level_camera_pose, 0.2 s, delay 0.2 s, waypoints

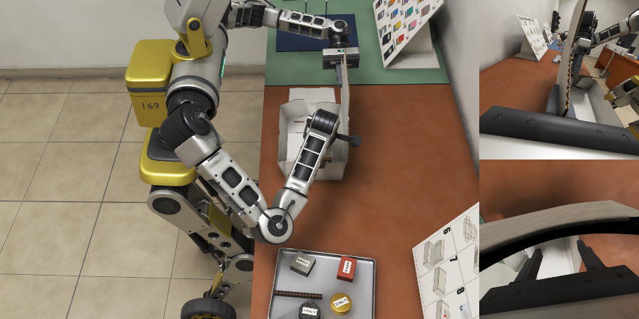R 146 1114 1025, 3 92 39, -5 39 -92, 68. L 233 1056 1253, -5 21 -98, -100 3 6, 3. Base. Camera 1221, -6 74 67, 100 7 0
R537778506503592539495539408068 L558764563495521402400503506003 B500500500

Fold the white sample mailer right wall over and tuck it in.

R536780507503592540495540408065 L558764563495519402400503505000
